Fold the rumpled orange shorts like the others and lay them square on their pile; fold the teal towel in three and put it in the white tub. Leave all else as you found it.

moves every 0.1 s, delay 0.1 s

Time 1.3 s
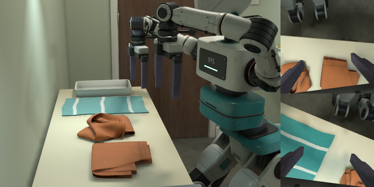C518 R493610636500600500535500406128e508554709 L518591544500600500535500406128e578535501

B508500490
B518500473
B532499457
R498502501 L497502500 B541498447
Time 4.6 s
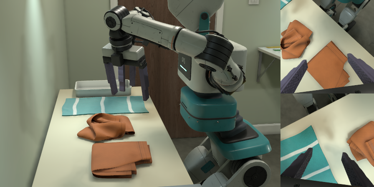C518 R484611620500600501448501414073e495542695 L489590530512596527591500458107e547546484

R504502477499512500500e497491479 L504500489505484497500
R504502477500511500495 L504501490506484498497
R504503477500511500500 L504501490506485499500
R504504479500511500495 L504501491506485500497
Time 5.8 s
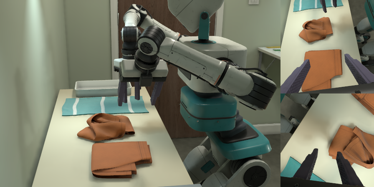C518 R488617595501600500416501445051e492538669 L494592520481581556596505526095e574570472

R502506485500508501500e503497485 L503503496509486503500
R502506486500507501496e503497485 L503503497509486504500
R502505486499507500500e501499486 L503503497509486504500
R502506487499507500500 L503503497509486504495
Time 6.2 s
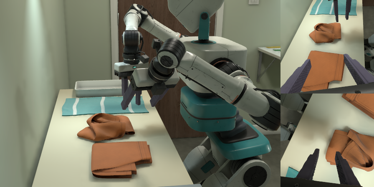C518 R489619589500600500411500455044e493537662 L495593519463571560588505547090e584584472

R501507487500507500500 L503503498508486505500e520535508
R501506487500507500495 L503503498508487505500
R501506487500506500500 L502503499509487505500
R501506488500506500500 L503503499509487505496e519535516
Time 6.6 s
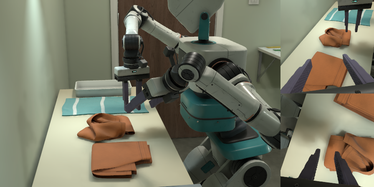C518 R489622583500600500406500465039e493538656 L496595518446559559575504566085e593600476

R501506489500506500500 L503503499508488505500
R501506491499505500497 L501503500507489505500
R501505493499504500500 L501503500506491503500
R501503495500503500500 L501501500504494502500
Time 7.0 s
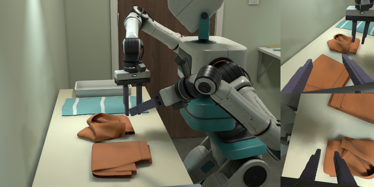C518 R490625578501600500404501473036e493539652 L497596517431548554562500579081e600612484

R500501497 L501500500
hold
R500500500
hold
hold
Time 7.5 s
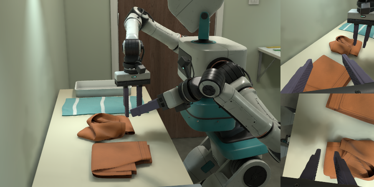C518 R490625578501600500404501474036e493539651 L497596518430547554561500579081e601613485

hold
R500504500
R500509499
R500515499
R499519499
R499522499
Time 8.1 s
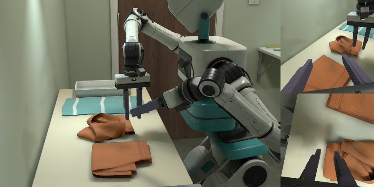C518 R490630578501600500404501474036e492542649 L497596518430548554561500579081e601613485

R500524500
R500523500
R500520500
R500515500
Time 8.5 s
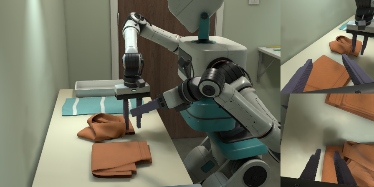C518 R489640577501600500404501474036e490547647 L497596518430548554561500579081e601613485

R500511500
R500507500
L499501500
hold
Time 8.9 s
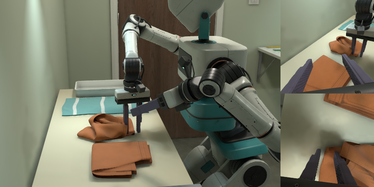C518 R489642577499600500403499474036e490547647 L497596518430547554561500579081e601613485

hold
R501506500500500499493
hold
hold
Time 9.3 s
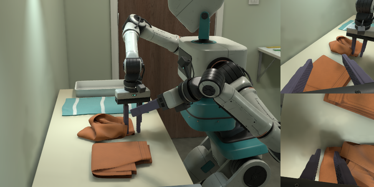C518 R489643577499600500403499474036e490547647 L497596518430547554561500579081e601613485

hold
hold
hold
R502506501501499498493
